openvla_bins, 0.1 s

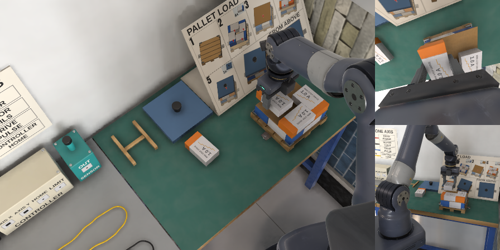R 242 -74 1153, 8 49 87, 78 -57 25, 53. Camera 1108, -7 -49 -87

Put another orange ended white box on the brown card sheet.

129 130 131 128 128 128 100
